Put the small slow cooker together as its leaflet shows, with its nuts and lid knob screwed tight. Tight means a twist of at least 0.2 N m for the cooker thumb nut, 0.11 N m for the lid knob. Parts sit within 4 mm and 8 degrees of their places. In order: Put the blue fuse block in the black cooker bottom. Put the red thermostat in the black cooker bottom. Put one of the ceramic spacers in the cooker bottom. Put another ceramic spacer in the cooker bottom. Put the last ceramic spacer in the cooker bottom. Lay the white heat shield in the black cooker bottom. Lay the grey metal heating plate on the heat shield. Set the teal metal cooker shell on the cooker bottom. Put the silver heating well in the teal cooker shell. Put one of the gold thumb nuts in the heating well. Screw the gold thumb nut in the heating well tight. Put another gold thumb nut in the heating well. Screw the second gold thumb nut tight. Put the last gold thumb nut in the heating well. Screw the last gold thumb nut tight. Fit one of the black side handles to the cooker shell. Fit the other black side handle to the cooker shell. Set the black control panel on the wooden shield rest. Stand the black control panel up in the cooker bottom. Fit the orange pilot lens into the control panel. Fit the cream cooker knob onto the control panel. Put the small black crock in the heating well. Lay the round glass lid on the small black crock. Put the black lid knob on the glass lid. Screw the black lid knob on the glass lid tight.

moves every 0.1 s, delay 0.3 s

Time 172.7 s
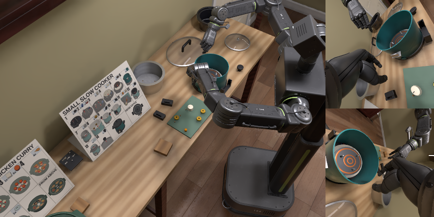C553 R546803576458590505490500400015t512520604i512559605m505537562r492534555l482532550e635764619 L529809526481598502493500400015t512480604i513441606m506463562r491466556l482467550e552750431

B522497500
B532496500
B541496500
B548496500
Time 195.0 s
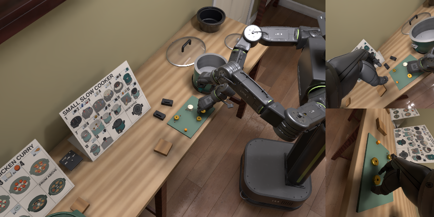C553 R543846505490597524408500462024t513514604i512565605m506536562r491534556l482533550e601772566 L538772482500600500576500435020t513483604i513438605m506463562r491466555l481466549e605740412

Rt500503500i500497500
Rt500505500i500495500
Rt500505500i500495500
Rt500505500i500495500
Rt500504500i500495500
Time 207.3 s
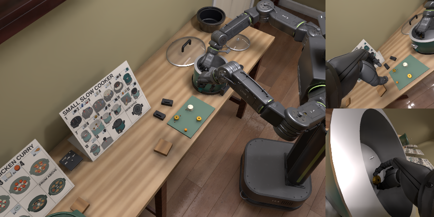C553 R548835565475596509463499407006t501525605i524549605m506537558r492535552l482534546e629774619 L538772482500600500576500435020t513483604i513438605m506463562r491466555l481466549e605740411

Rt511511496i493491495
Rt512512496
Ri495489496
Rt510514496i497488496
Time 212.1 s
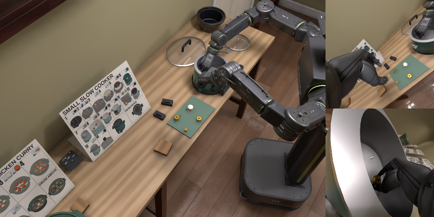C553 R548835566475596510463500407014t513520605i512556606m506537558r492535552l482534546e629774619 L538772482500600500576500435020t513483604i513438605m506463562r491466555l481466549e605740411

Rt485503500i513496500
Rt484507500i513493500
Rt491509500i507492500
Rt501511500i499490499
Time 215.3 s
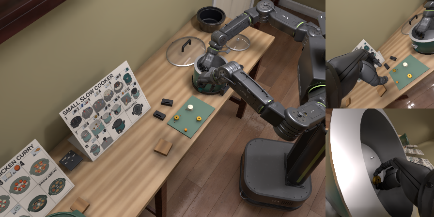C553 R548835565475596509463499407007t503524605i523550605m506537558r492535552l482534546e629774619 L538772482500600500576500435020t513483604i513438605m506463562r491466555l481466549e605740411

Ri495488495
Rt510514496i497488496
Rt505499500i498501500
Rt504496500i499504500
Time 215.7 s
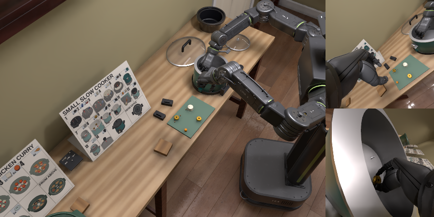C553 R548835566475596509463500407011t509522605i515554605m506537558r492535552l482534546e629774619 L538772482500600500576500435020t513483604i513438605m506463562r491466555l481466549e605740411

Rt502495500i499505500
Rt497497500i503503500
Rt490500500i509500500
Rt485505500i514496500
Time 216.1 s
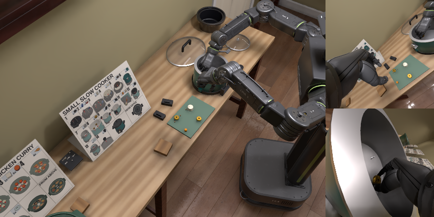C553 R548835565475596509463500407017t514518605i512557605m506537558r492535552l482534546e629774619 L538772482500600500576500435020t513483604i513438605m506463562r491466555l481466549e605740411

Rt486508500i513493500
Rt493509499i506492499
Rt503511499i498489498
Rt510513499i493487496
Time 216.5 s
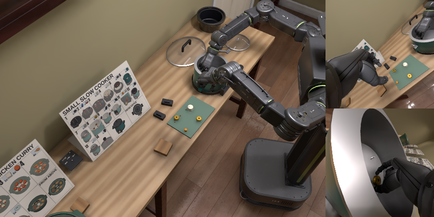C553 R548835565475596509463499407014t500520605i526555606m506537558r492535552l482534546e629774619 L538772482500600500576500435020t513483604i513438605m506463562r491466555l481466549e605740411

Rt512509500i493490497
Rt512508500
Rt512508499
Rt512509498i494491496
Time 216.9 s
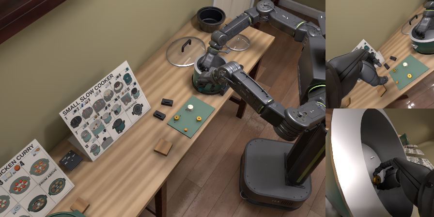C553 R548835566475596509463499407004t500526605i525549605m506537558r492535552l482534546e629774619 L538772482500600500576500435020t513483604i513438605m506463562r491466555l481466549e605740411

Rt511509497i493491495
Rt511511497
Rt511512497i494490496
Rt511513496i495489496
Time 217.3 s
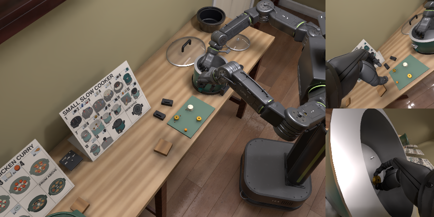C553 R548835565475596509463499407008t504523605i522551605m506537558r492535552l482534546e629774619 L538772482500600500576500435020t513483604i513438605m506463562r491466555l481466549e605740411

hold
Rt505500500i497501500
Rt504498500i499503500
Rt503496500i499505500
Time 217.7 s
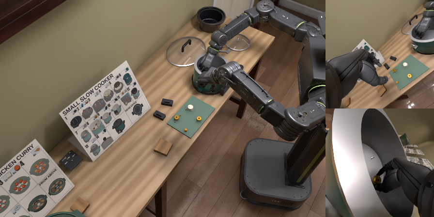C553 R548835566475596510463500407012t511521605i513554605m506537558r492535552l482534546e629774619 L538772482500600500576500435020t513483604i513438605m506463562r491466555l481466549e605740411

Rt500497500i501504500
Rt493498500i507502500
Rt487503500i513497500
Rt485507500i514493500
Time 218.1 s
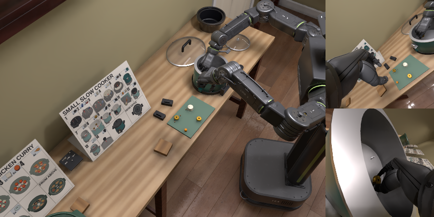C553 R548835565475596509463499407018t514518605i512559605m506537558r492535552l482534546e629774619 L538772482500600500576500435020t513483604i513438605m506463562r491466555l481466549e605740411

Rt490508500i508492500
Rt499510500i501491499
Rt507513499i494488497
Rt511513499i493487496
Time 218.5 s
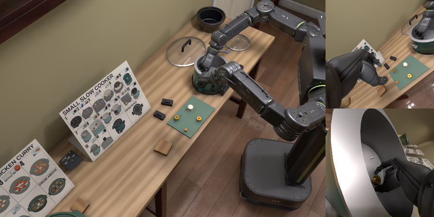C553 R548835565475596509463499407011t498522605i527553606m506537558r492535552l482534546e629774619 L538772482500600500576500435020t513483604i513438605m506463562r491466555l481466549e605740411

Rt512509499i494491496
Rt512508499
Ri494491496
Rt511509498i493491496
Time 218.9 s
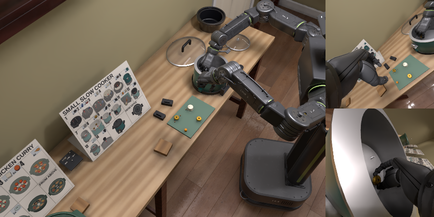C553 R548835566475596509463499407004t500526605i525549605m506537558r492535552l482534546e629774619 L538772482500600500576500435020t513483604i513438605m506463562r491466555l481466549e605740411

Rt512510497i493491496
Ri493490496
Rt512513496i495489496
hold
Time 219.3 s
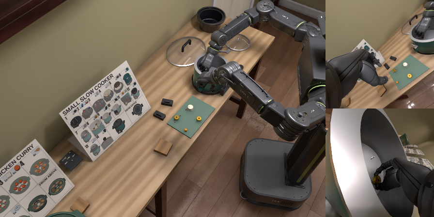C553 R548835565475596509463499407009t504523605i520552605m506537558r492535552l482534546e629774619 L538772482500600500576500435020t513483604i513438605m506463562r491466555l481466549e605740411

Rt509514496
Rt505499500i498502500
Rt504496500i497505500
Rt503496500
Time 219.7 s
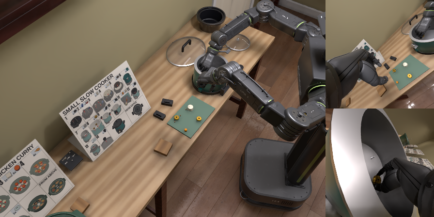C553 R548835566475596510463500407012t511521605i515554606m506537558r492535552l482534546e629774619 L538772482500600500576500435020t513483604i513438605m506463562r491466555l481466549e605740411

Rt496497500i503503500
Rt488501500i510499500
Rt484505500i514495500
Rt487507499i512494499
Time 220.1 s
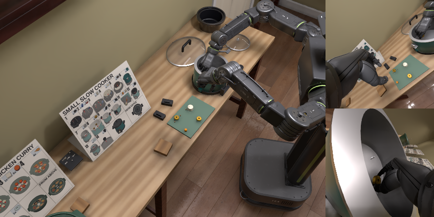C553 R549835565475596509463499407018t513517605i513559606m506537558r492535552l482534546e629774619 L538772482500600500576500435020t513483604i513438605m506463562r491466555l481466549e605740411

Rt496509500i505492499
Rt505512500i497489498
Rt510514499i493486496
Rt512509500i494490497
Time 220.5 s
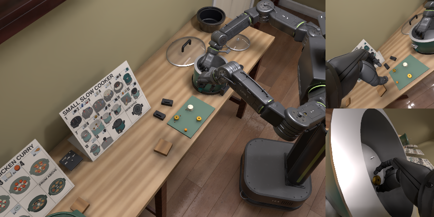C553 R548835565475596509463499407009t497523605i528553605m506537558r492535552l482534546e629774619 L538772482500600500576500435020t513483604i513438605m506463562r491466555l481466549e605740411

Rt512508499i494491497
hold
Rt511509498i493491496
Rt511510497i493491495
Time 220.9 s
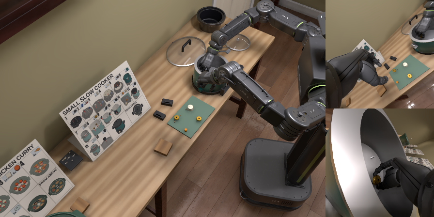C553 R548835566475596509463499407005t501525605i525549605m506537558r492535552l482534546e629774619 L538772482500600500576500435020t513483604i513438605m506463562r491466555l481466549e605740411

Rt512511496i493491495
Rt512512496
Ri496489496
Rt510514496
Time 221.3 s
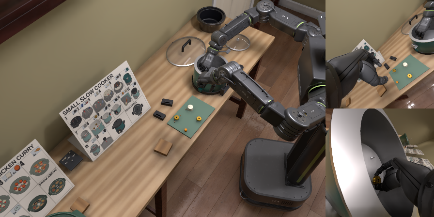C553 R548835565475596509463499407010t506522605i519552605m506537558r492535552l482534546e629774619 L538772482500600500576500435020t513483604i513438605m506463562r491466555l481466549e605740411

Rt505500500i497501500
Rt504497500i498504500
Rt503495500i499505500
Rt498497500i501503500
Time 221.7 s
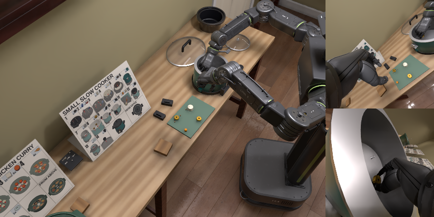C553 R548835566475596510463500407012t512521605i513555605m506537558r492535552l482534546e629774619 L538772482500600500576500435020t513483604i513438605m506463562r491466555l481466549e605740411

Rt491499500i508501500
Rt485504500i513496500
Rt485507500i513493500
Rt492508500i507492500
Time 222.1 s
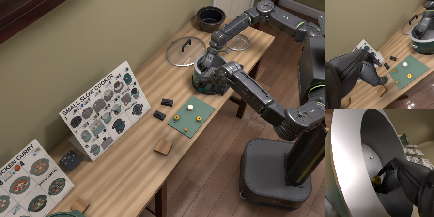C553 R548835565475596509463499407019t511517605i515559605m506537558r492535552l482534546e629774619 L538772482500600500576500435020t513483604i513438605m506463562r491466555l481466549e605740411

Rt502511500i500490499
Rt509513499i494488497
Rt511513498i493487495
Rt512508499i494491496
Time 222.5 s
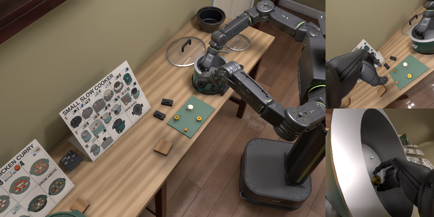C553 R548835565475596509463499407006t498525605i527550605m506537558r492535552l482534546e629774619 L538772482500600500576500435020t513483604i513438605m506463562r491466555l481466549e605740411

Ri494491496
Rt512509499i493491496
Rt511509498i493491496
Rt512510497
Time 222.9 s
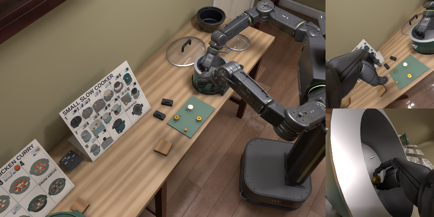C553 R548835565475596509463499407005t502526605i525549605m506537558r492535552l482534546e629774619 L538772482500600500576500435020t513483604i513438605m506463562r491466555l481466549e605740411

Rt512512496i494490495
Rt512513496i495489495
hold
Ri498487496
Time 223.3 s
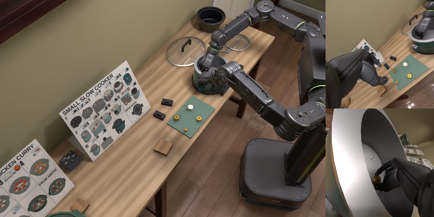C553 R548835566475596509463499407010t506522605i519553606m506537558r492535552l482534546e629774619 L538772482500600500576500435020t513483604i513438605m506463562r491466555l481466549e605740411

Rt504498500i498502500
Rt503495500i498505500
Ri500505500
Rt495498500i505503500
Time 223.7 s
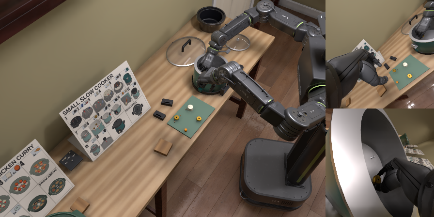C553 R548835566475596510463500407013t512521605i513555605m506537558r492535552l482534546e629774619 L538772482500600500576500435020t513483604i513438605m506463562r491466555l481466549e605740411

R501500500t488502500i512498500
Rt484506500i514494500
Rt488508500i510492500
Rt497510500i503491499
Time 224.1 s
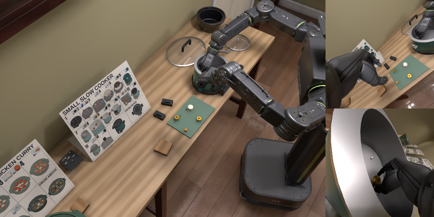C553 R548835565475596509463499407018t508517605i518559606m506537558r492535552l482534546e629774619 L538772482500600500576500435020t513483604i513438605m506463562r491466555l481466549e605740411

Rt507512499i496489497
Rt511513499i493487496
Rt512509500i493490497
Rt512508499i494491497
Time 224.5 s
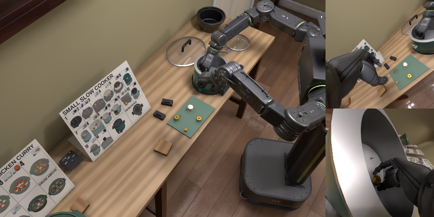C553 R548835566475596509463499407004t499526605i526549605m506537558r492535552l482534546e629774619 L538772482500600500576500435020t513483604i513438605m506463562r491466555l481466549e605740411

Ri493491496
Rt512510498
Rt511510497i493491495
Rt512511496
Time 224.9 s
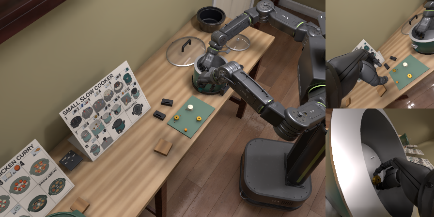C553 R548835565475596509463499407006t502525605i524549605m506537558r492535552l482534546e629774619 L538772482500600500576500435020t513483604i513438605m506463562r491466555l481466549e605740411

Rt512512496i494490496
hold
Rt510514496
Rt505499500i498501500
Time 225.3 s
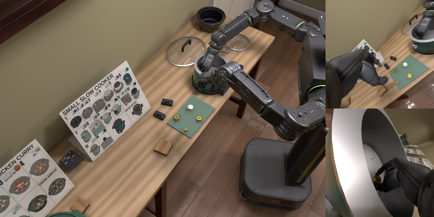C553 R548835566475596509463499407011t508522605i517553605m506537558r492535552l482534546e629774619 L538772482500600500576500435020t513483604i513438605m506463562r491466555l481466549e605740411

Rt504496500i498504500
Rt502495500i498505500
Rt497497500i502503500
Rt490500500i509500500
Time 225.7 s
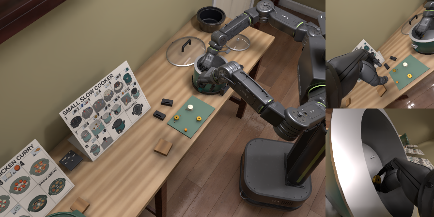C553 R548835566475596510463500407015t513519605i513556606m506537558r492535552l482534546e629774619 L538772482500600500576500435020t513483604i513438605m506463562r491466555l481466549e605740411

Rt485505500i514496500
Rt486508500i513493500
Rt493509500i506492499
Rt503511500i498489498
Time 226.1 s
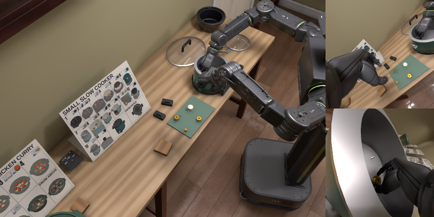C553 R548835565475596509463499407015t502519605i524557606m506537558r492535552l482534546e629774619 L538772482500600500576500435020t513483604i513438605m506463562r491466555l481466549e605740411

Rt510513499i493487496
Rt512509500i493490497
Rt512508499
hold
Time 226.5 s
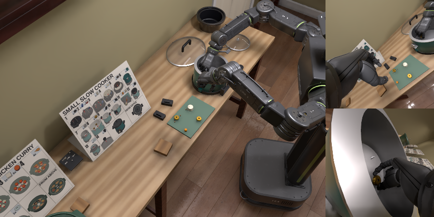C553 R548835566475596509463499407004t499526605i526548605m506537558r492535552l482534546e629774619 L538772482500600500576500435020t513483604i513438605m506463562r491466555l481466549e605740411

Rt512509498i494491496
Rt511510497i494491495
Rt511511497i493491496
Rt511512496
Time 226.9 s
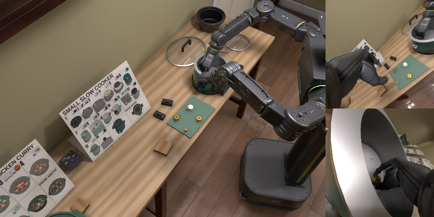C553 R548835565475596509463499407007t503524605i523550605m506537558r492535552l482534546e629774619 L538772482500600500576500435020t513483604i513438605m506463562r491466555l481466549e605740411

Rt511513496i495489496
Rt510514496
Rt505500500i496501500
Rt504498500i498503500
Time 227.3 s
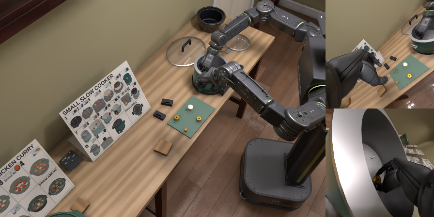C553 R548835566475596509463499407011t508522605i516554606m506537558r492535552l482534546e629774619 L538772482500600500576500435020t513483604i513438605m506463562r491466555l481466549e605740411

Rt503496500i498505500
Rt500497500i500504500
Rt493498500i506502500
Rt487502500i513497500
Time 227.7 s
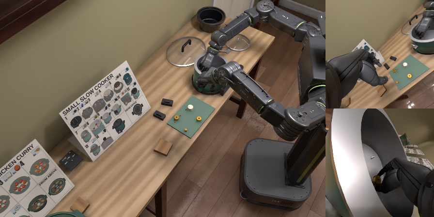C553 R548835566475596509463499407016t513519605i512557606m506537558r492535552l482534546e629774619 L538772482500600500576500435020t513483604i513438605m506463562r491466555l481466549e605740411

Rt485506500i515493500
Rt490508500i509492499
Rt499510500i501491499
Rt507513499i494488497
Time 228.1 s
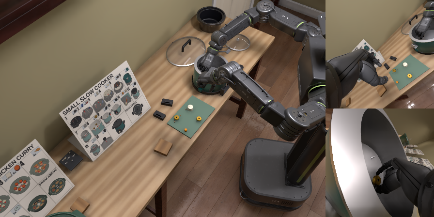C553 R548835565475596509463499407015t501519605i524556606m506537558r492535552l482534546e629774619 L538772482500600500576500435020t513483604i513438605m506463562r491466555l481466549e605740411

Rt511514498i493487496
Rt512509500i494491497
Rt512508499
Ri493491496
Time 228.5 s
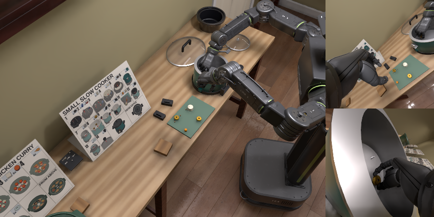C553 R548835566475596509463499407004t499526605i526549605m506537558r492535552l482534546e629774619 L538772482500600500576500435020t513483604i513438605m506463562r491466555l481466549e605740411

Rt512510498
Rt512510497i494491495
Rt512511496i494490495
Rt512512496i494489496
